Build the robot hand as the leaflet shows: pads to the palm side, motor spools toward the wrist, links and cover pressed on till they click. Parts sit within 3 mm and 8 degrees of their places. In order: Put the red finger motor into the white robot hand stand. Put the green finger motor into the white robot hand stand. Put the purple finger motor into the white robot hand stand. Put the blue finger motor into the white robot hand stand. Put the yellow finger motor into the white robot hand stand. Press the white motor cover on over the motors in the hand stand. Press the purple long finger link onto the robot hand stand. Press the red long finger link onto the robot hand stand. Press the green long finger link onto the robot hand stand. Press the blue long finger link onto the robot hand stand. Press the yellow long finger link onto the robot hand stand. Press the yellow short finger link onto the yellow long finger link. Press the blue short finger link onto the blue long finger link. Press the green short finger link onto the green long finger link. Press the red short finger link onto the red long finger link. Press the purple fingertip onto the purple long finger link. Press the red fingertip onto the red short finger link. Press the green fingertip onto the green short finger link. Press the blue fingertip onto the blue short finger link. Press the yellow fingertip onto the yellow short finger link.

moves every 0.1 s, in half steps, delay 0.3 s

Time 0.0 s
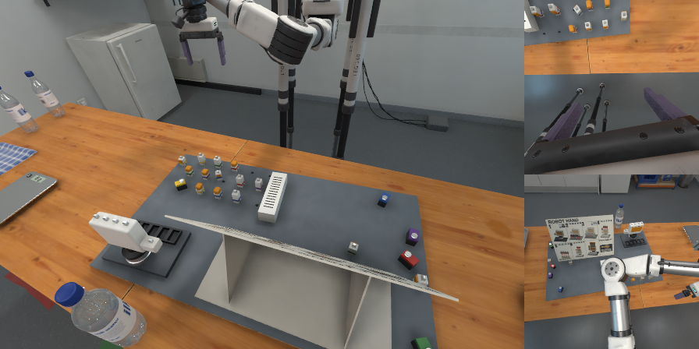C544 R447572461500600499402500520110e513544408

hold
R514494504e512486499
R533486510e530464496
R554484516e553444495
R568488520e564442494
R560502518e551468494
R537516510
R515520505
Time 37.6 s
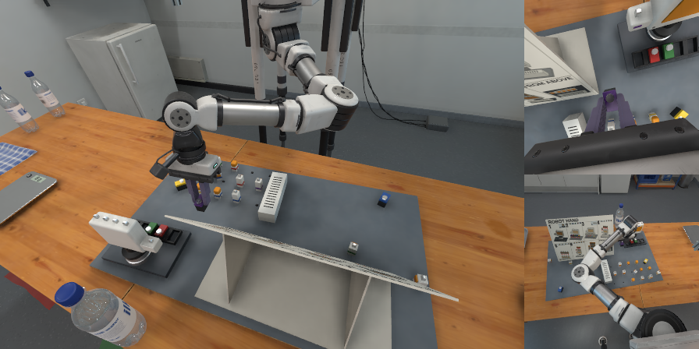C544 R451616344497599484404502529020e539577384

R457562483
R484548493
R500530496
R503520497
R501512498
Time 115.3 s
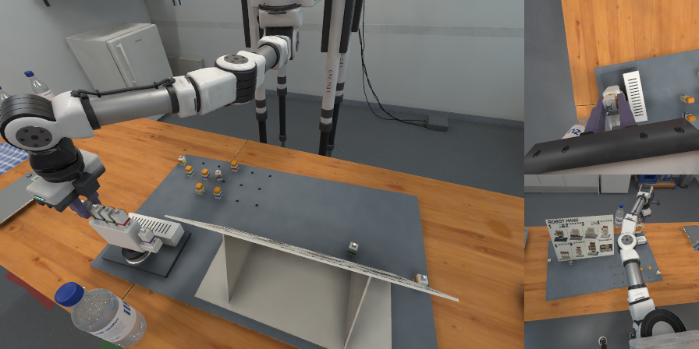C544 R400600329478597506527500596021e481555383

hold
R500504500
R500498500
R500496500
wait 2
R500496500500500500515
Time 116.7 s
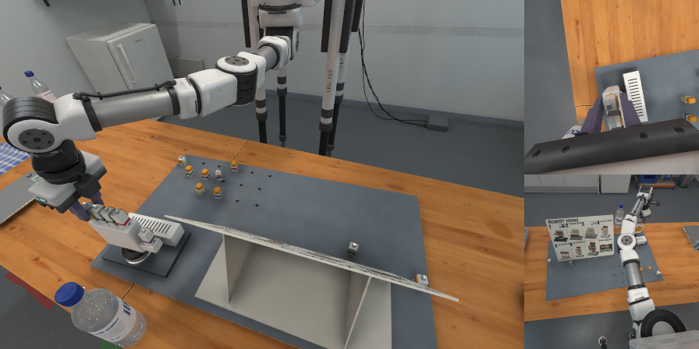C544 R400600329478597506527500596030e481555383

R500474500
R500442500e490462507
R501404507499502497500
R503388517498502495508
R506412549499500493500
R512450580498500490500e557472486
R518488605498500486500
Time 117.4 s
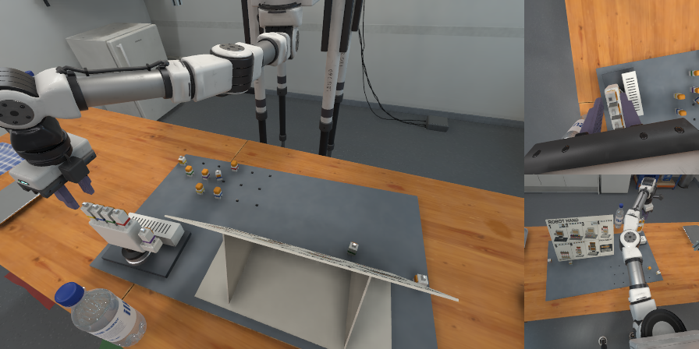C544 R400590329478597506527500596030e480549384

R522514622497500483500
R521536633496500480500e552506486
R521550633496502480500e537506491
R522554631497502481500e522506495
R520560630497500481500e508510497
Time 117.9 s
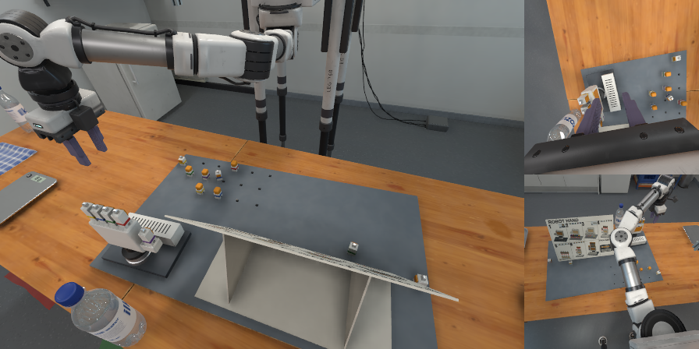C544 R404579352489599502527501596038e491543382

R521562628496500479500e494512499
R519566627496500479500e479512502
R520568625497500481500e472514503
R519574623497500481500e463516505
R519580614497500481500
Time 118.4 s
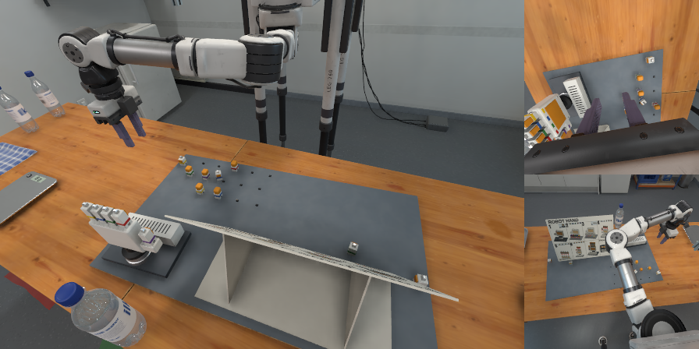C544 R409593384505600497528501596038e496544381

R516590606497500481500
R513598583498500486500
R509604552498500490500e464546508
R506590525
R502566510
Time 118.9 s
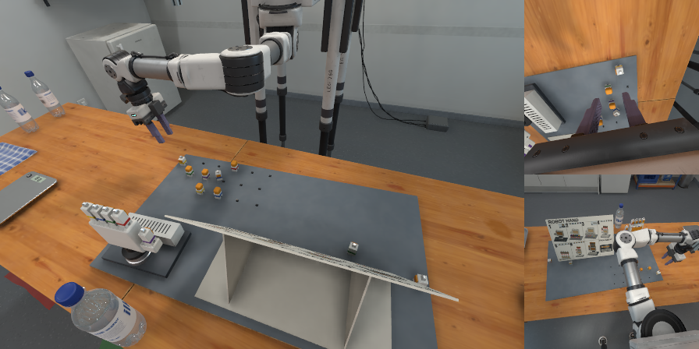C544 R413613413521598494528500596038e486550382

R499536502
hold
hold
R500500500
hold
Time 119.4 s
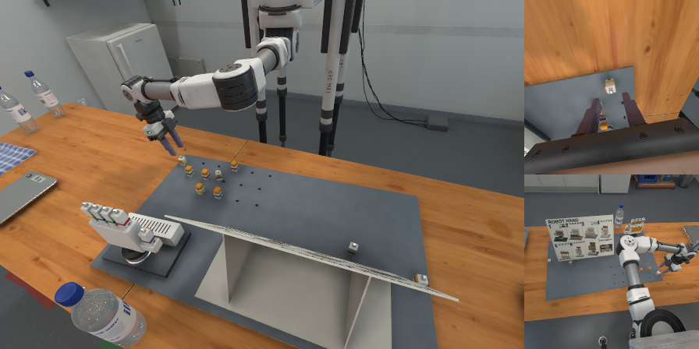C544 R414630418524597493528500596038e481559383

hold
R501512498e496498498
R502528496
R501544498
R500554500
R500546500
R500536500
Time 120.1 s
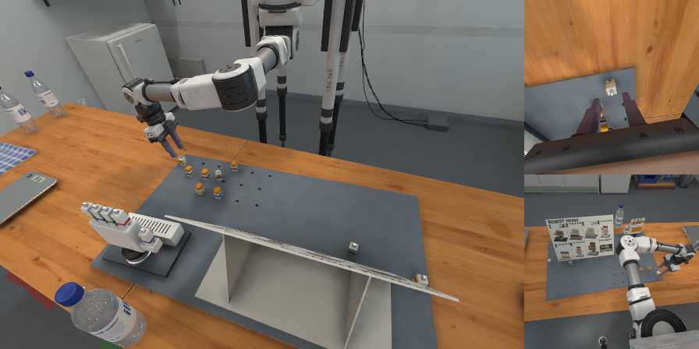C544 R414633417524597493528500596038e481560383

R500518500
hold
hold
R500500500500500500462
hold
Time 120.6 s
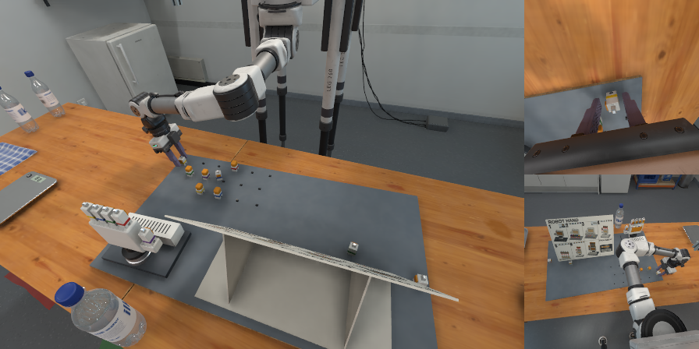C544 R414643417524597493528500596038e480566384

hold
hold
hold
hold
hold
hold
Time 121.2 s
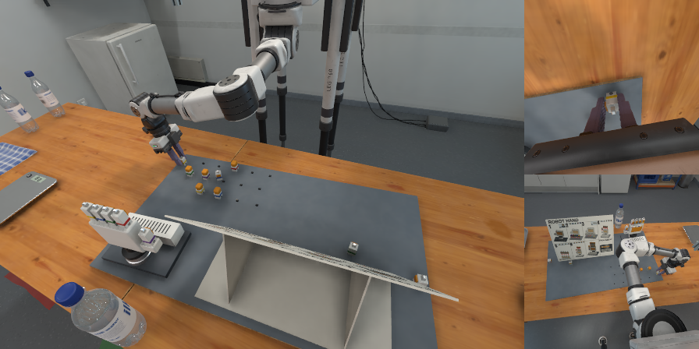C544 R414643417524597493528500596021e480566384

R500472496
R499442487500494500500e509464495
R496414461500470500500e519454491
R492406435500442500500
R489414423500420500500e533464491
R489432427501410498500e525472494
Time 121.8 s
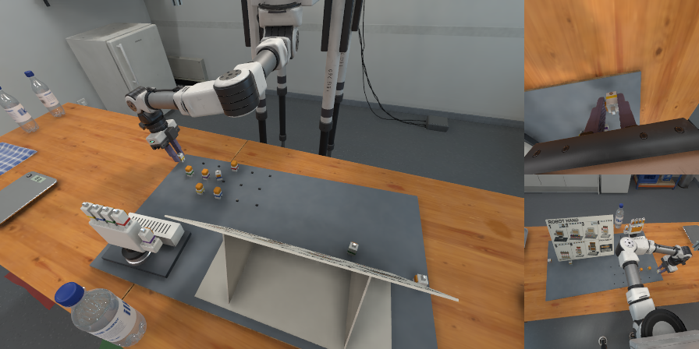C544 R414636416523597493525500597021e481563383

R488442429501404498500e527478494
R488444429500404500500e527482494
R489448427500404500500e528480495
R485448425500404500500e523476497
R485452425500404500500
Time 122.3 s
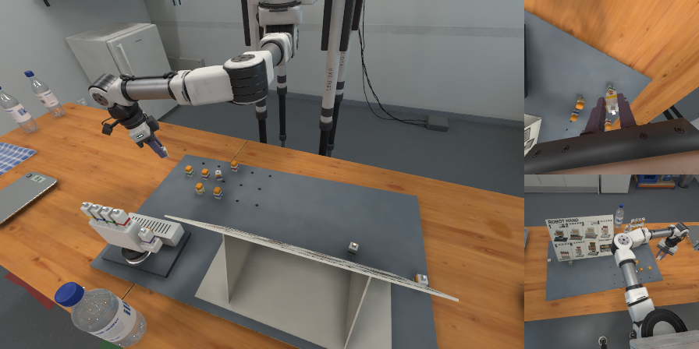C544 R411617397522597511454500589021e488554381

R484454423500404500500
R483454420500404500500e513478499
R484456418498404499500e513474501
R484456418498404499500e510474502
R483458416500404500500e507476503
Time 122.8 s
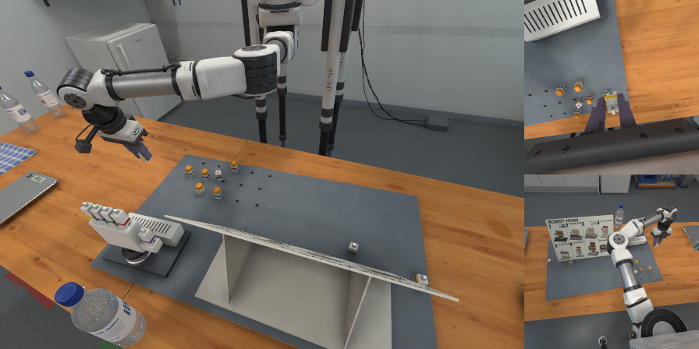C544 R408604378506597523403500524021e493550380

R484458414500404500500e505478504
R485460412498404499500e498476505
R485460407498402499500e486476507
R485460403500406500500e472478509
R484462394500422500500e447484515
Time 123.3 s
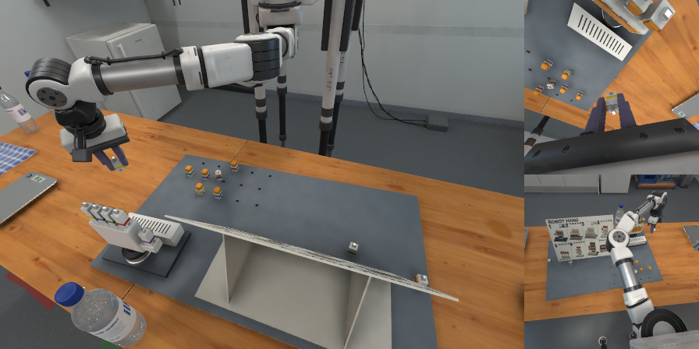C544 R404593357487597519418500443021e495543381

R486470395498444499500
R489488423498470499500
R494508455498488499500
R497518481
R499518493
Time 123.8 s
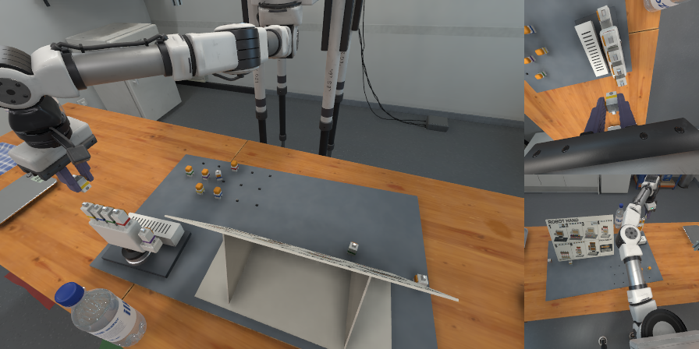C544 R401584332478597507470500405021e484539384

R498512499
R499506502
hold
hold
R500500500
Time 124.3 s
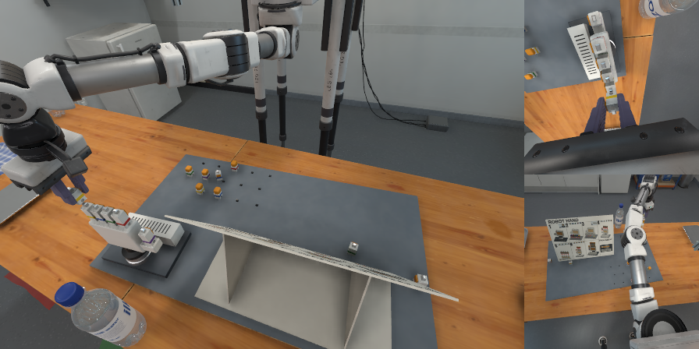C544 R400587328479597506472500404021e478542386

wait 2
R503504499
R505508498
R505514498
R502518501
R500520500
R500518500
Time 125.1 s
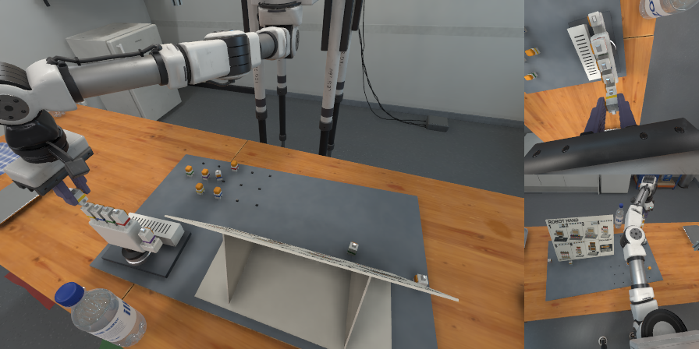C544 R401588328479598506472500404021e479542386

R500512500
hold
hold
R500502500
R500498500
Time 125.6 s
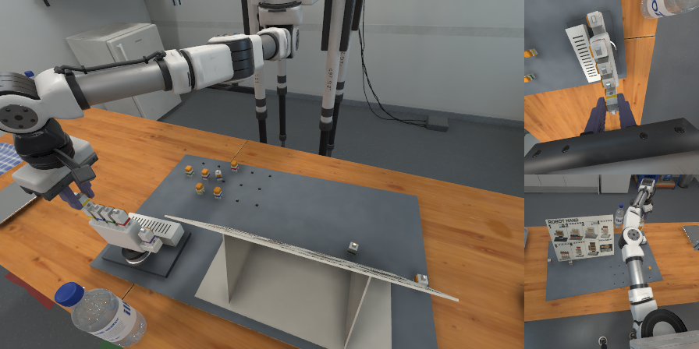C544 R401591328478597506472500404021e480544385

R500496500
hold
hold
R500496500500500500514
R500496500500500500509
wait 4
